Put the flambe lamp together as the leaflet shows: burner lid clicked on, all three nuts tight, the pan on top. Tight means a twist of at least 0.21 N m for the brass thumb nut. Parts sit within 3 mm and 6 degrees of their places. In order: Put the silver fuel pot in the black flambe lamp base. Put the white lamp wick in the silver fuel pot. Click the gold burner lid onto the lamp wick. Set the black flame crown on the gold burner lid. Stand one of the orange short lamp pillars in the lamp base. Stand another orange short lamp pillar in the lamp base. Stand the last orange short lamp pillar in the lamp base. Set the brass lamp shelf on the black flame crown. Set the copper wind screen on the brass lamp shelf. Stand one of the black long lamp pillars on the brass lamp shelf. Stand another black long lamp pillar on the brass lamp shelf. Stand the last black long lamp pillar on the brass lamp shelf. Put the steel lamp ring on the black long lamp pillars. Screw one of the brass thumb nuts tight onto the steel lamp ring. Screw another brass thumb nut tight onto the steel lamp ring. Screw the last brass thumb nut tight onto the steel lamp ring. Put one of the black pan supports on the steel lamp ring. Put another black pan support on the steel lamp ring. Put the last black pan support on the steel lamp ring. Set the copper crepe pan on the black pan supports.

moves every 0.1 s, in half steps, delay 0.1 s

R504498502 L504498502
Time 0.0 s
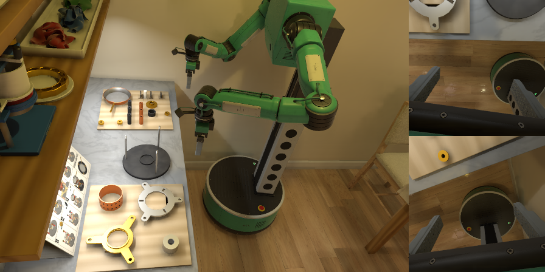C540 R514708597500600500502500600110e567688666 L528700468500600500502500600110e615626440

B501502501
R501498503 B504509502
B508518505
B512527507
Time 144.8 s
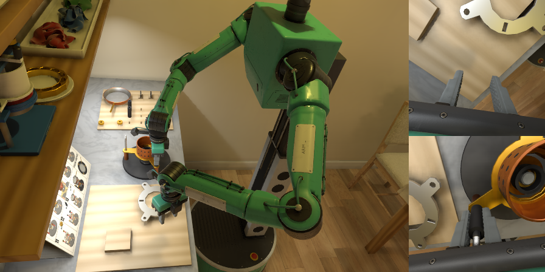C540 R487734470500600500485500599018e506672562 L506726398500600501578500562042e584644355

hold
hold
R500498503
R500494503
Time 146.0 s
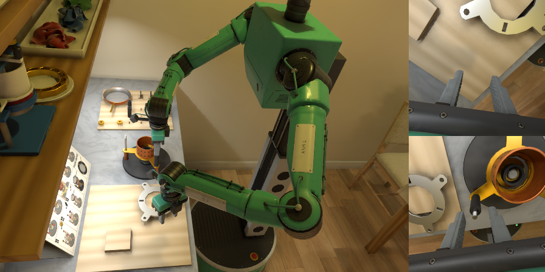C540 R486711472499600500485500599036e500665564 L506726398500600501578500562042e584644355

R472462559
R460488577
R457500582
R457502582
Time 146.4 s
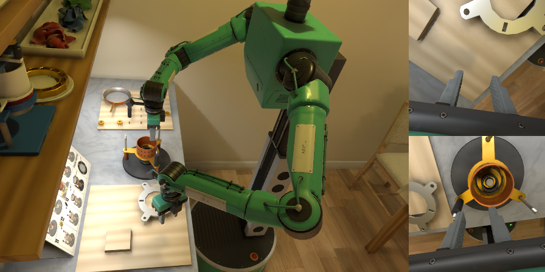C540 R478708486500600500485500599036e499663577 L506726398500600501578500562042e584644355

R457500582e497482568
R455498584
R455498584
R455498584
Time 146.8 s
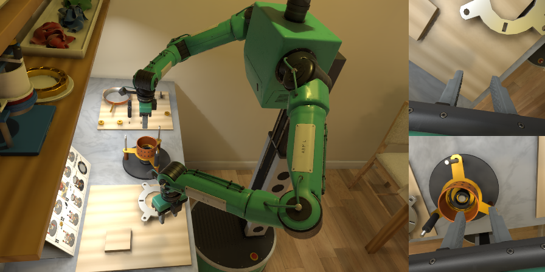C540 R467708506500600500485500599036e499659592 L506726398500600501578500562042e584644355

R455498581
R455500581
R457500582
R458500581
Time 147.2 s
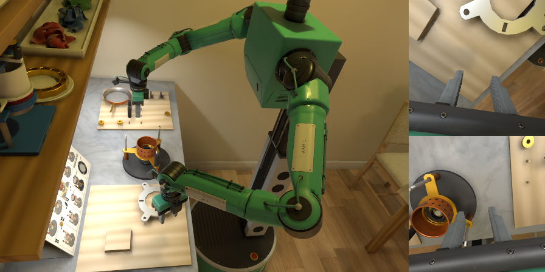C540 R458709521500600500485500599036e501656604 L506726398500600501578500562042e584644355

R458500581e507478545
R457502582
R459506586
R465512588
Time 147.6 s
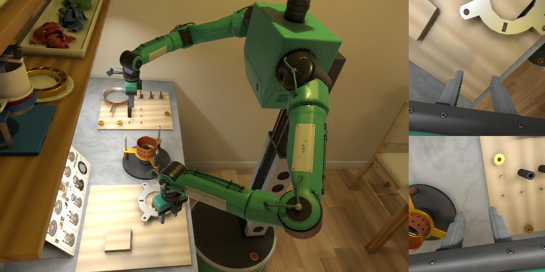C540 R448710539500600500485500599036e504652614 L506726398500600501578500562042e584644355

R472520589
R479526586
R483530584
R485542574e518498526
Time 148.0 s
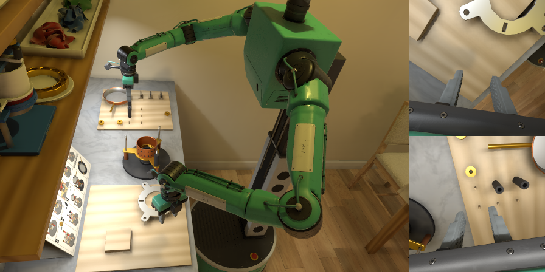C540 R442715558500600500485500599036e509651623 L506726398500600500578500562042e584644355

R492560558
R497568538
R501568518
R504560505
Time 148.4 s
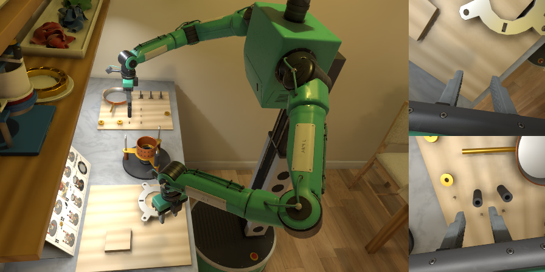C540 R441731567500600500485500599036e512654624 L506726398500600500578500562042e584644355

R503550500
R503544500
R503540500
R503540500
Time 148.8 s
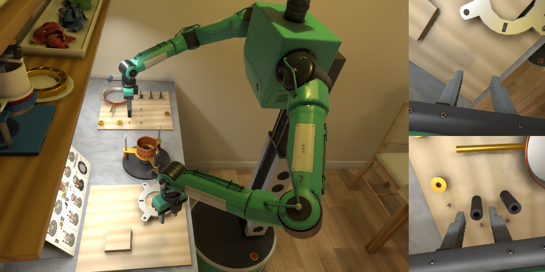C540 R441740567500600500485500599036e513658621 L506726398500600500578500562042e584644355

R503540502
R502534501
R502522501
R502512501
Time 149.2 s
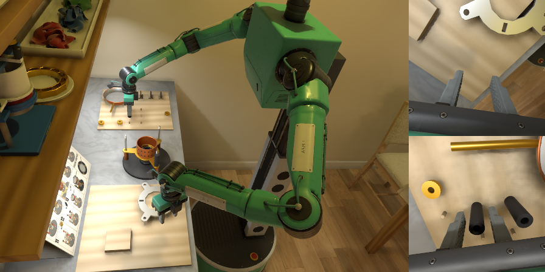C540 R441748567500600500485500599036e513661618 L506726398500600500578500562042e584644355

R502504501
Re494494495
hold
hold
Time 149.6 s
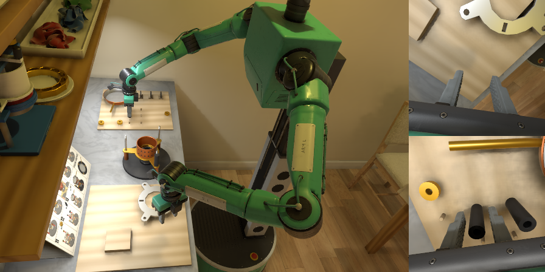C540 R441749567500600500485500599036e513661618 L506726398500600500578500562042e584644355

hold
hold
hold
R503498500
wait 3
R502498501500500500464
hold
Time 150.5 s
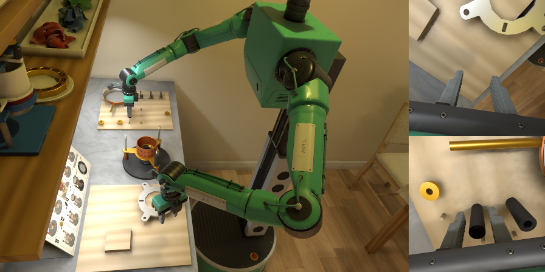C540 R441749567500600500485500599030e513661618 L506726398500600500578500562042e584644355

hold
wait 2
R502496501
R502494501
R502490501
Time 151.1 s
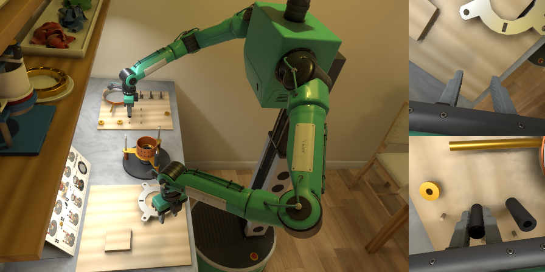C540 R441748567500600500485500599019e513661618 L506726398500600500578500562042e584644355

R502488501
R502488501
R502488501
R502484501
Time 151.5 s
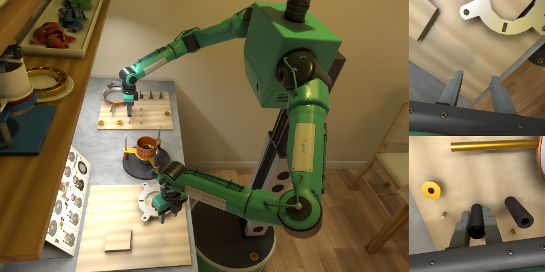C540 R441746567500600500485500599019e513660619 L506726398500600500578500562042e584644355

R502482501
R502484501
R502486501
R503488500
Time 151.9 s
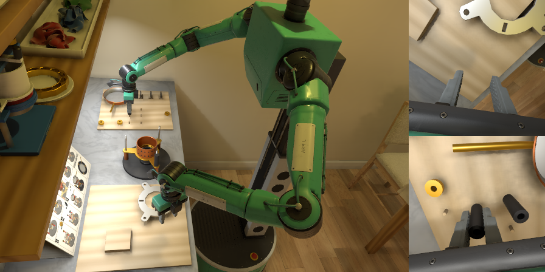C540 R441743567500600500485500599019e513659620 L506726398500600500578500562042e584644355

R503490500
hold
hold
hold
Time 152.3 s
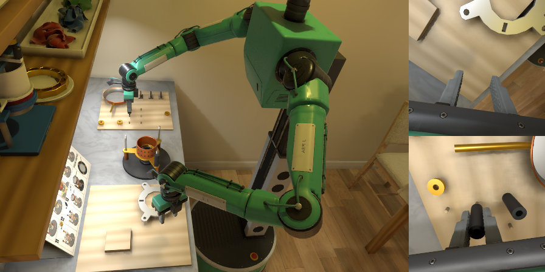C540 R441742567500600500485500599019e513658620 L506726398500600500578500562042e584644355

R502492501
R503484502
R503470502
R502456501
R500440503
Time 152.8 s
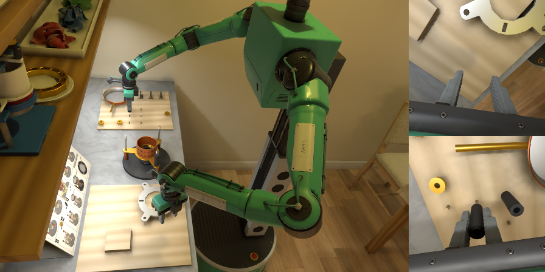C540 R441738567500600500485500599019e513656623 L506726398500600500578500562042e584644355

R501428498
R502418494
R504414488
R505416474e480472500
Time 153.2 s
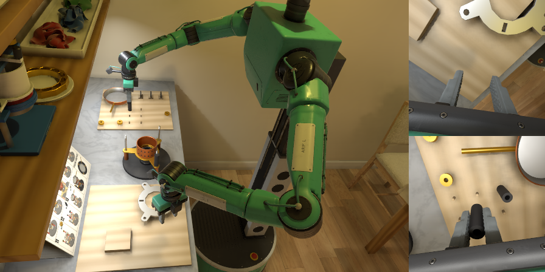C540 R441722566499600500485500599019e512651626 L506726398500600500578500562042e584644355

R508426456
R511444438
R514460424
R515478416
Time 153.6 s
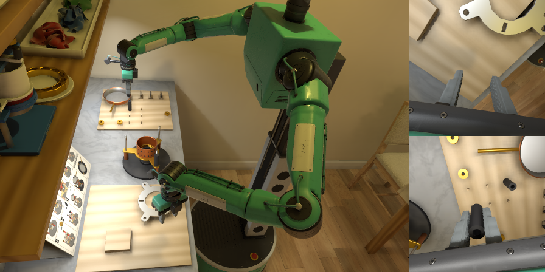C540 R443708555500600500485500599019e506648621 L506726398500600500578500562042e584644355

R513488412
R512494410
R512496410e472508434
R515496409
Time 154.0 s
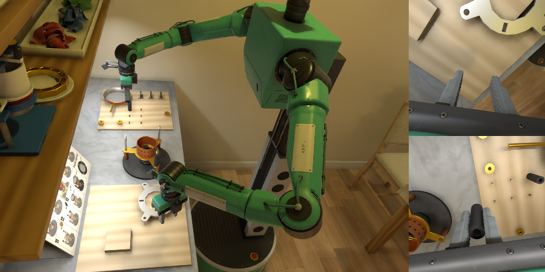C540 R445705535500600500485500599019e500651608 L506726398500600500578500562042e584644355

R518496409
R517498410
R515498412
R516498415e482502427
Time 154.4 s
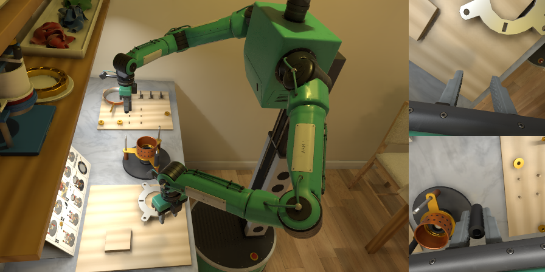C540 R448705512500600501485499599019e496653593 L506726398500600500578500562042e584644355

R515498416
R513496422
R513498432
R509502447
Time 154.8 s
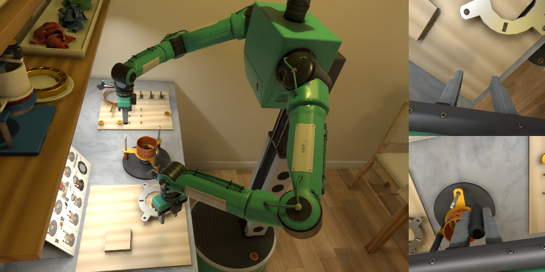C540 R451705496500600501485499599019e493654578 L506726398500600501578500562042e584644355

R507508463
R505512479
R506516489
R505514496
